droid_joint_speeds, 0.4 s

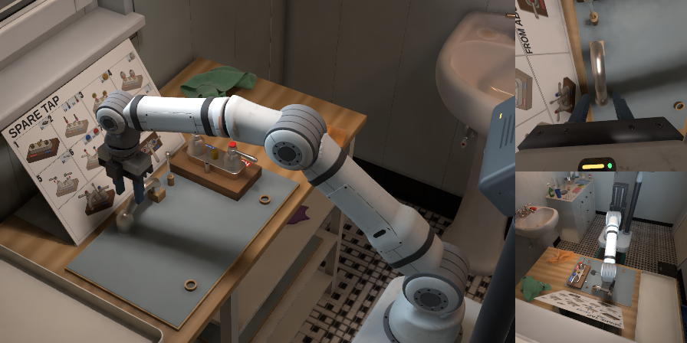R joints -12 44 60 0 77 101, 718 139 98, 0 0 -100, -100 -1 0, 43. Torso joints 296. Base. Camera -123 968 1215, 39 -63 -67, -84 -54 1

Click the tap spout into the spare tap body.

[0.00, 0.04, 0.13, 0.00, -0.17, 0.00, 0.61, 0.000, 0.000, 0.000, 0.000]
